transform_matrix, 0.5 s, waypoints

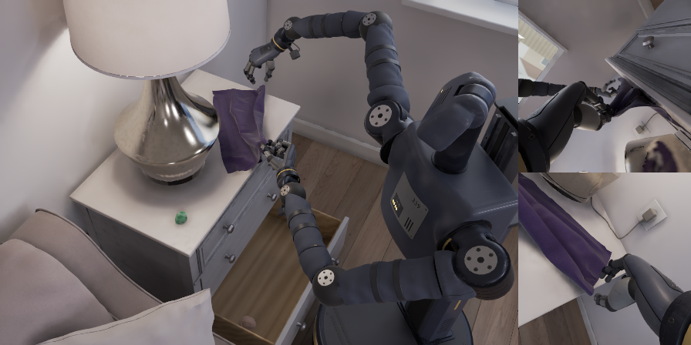R 256 -778 795, 5 -7 -100, 99 -9 5, 31, tips 15 24 125, 24 70 125, 6 70 125, -10 40 66, -21 39 60. L 342 -427 829, 50 -86 5, 85 50 18, 0, tips 13 -39 125, 24 -48 125, 6 -50 127, -10 -43 56, -22 -42 51. Camera 692 661 2007, -19 -63 -75, -96 28 1
right matrix: 0.091 0.995 0.048 0.256 0.994 -0.087 -0.068 -0.778 -0.063 0.054 -0.997 0.795; gripper: 0.031; thumb: 0.015 0.024 0.125; index: 0.024 0.070 0.125; middle: 0.006 0.070 0.125; ring: -0.010 0.040 0.066; little: -0.021 0.039 0.060
left matrix: 0.180 0.848 0.499 0.342 0.043 0.500 -0.865 -0.427 -0.983 0.177 0.054 0.829; gripper: 0.000; thumb: 0.013 -0.039 0.125; index: 0.024 -0.048 0.125; middle: 0.006 -0.050 0.127; ring: -0.010 -0.043 0.056; little: -0.022 -0.042 0.051

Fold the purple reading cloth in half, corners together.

right matrix: 0.090 0.995 0.048 0.256 0.994 -0.087 -0.066 -0.778 -0.062 0.053 -0.997 0.803; index: 0.023 0.070 0.125; ring: -0.010 0.040 0.065
left matrix: 0.180 0.848 0.499 0.343 0.043 0.500 -0.865 -0.427 -0.983 0.177 0.054 0.829; thumb: 0.020 -0.074 0.106; index: 0.018 -0.031 0.117; middle: 0.004 -0.030 0.115; ring: -0.010 -0.044 0.056; little: -0.021 -0.041 0.052
